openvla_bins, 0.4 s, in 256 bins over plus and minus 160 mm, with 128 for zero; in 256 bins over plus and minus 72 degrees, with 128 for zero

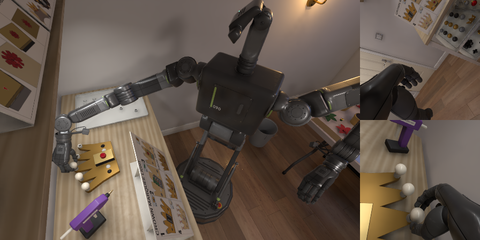R -520 219 879, -5 66 75, -7 75 -66, 30, tips 16 22 125, 24 67 126, 6 67 126, -10 40 66, -21 39 59. L 527 305 745, 0 92 38, 93 -14 33, 60, tips 15 -9 124, 21 -84 125, 4 -84 125, -12 -85 122, -27 -84 111. Base. Camera 896, 5 -65 -75

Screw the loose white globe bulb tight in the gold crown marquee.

128 128 128 126 158 162 34 129 141 126 127 124 127 128 128 127 128 128 126 128 128 126 128 128 128 128 128 128 159 128 128 128 128 128 128 128 128 128 128 128 128 128 128 128 128 128 128
